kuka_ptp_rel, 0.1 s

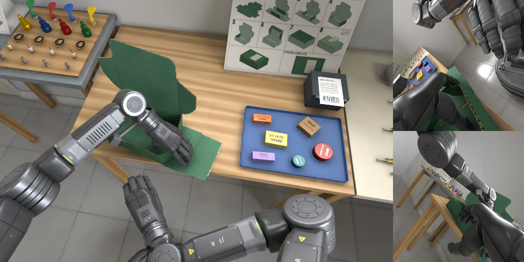R joints 64 31 -109 135 -23 -77 89, 349 29 859, 48 29 -83, 70 44 56, 60, tips 14 9 125, 21 84 125, 4 85 125, -12 85 121, -28 87 110. L joints 66 5 -62 55 90 -84 -78, 497 -44 816, 0 -2 -100, 48 88 -2, 96, tips 15 12 123, 21 -103 125, 4 -106 126, -13 -107 122, -29 -105 102. Torso joints 269. Base. Camera 213 -151 1528, 46 3 -89, 4 -100 -1

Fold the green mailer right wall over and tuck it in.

R: PTP_REL {A1 0.44, A2 6.21, A3 -1.67, A4 0.54, A5 -3.64, A6 7.64, A7 1.45}
R: GRIP(60.2)
L: PTP_REL {A1 -0.28, A2 0.31, A3 -0.03, A4 0.94, A5 -0.11, A6 0.10, A7 0.55}
L: SET_middle({middle_x 0.8, middle_y -1.1, middle_z -0.6})
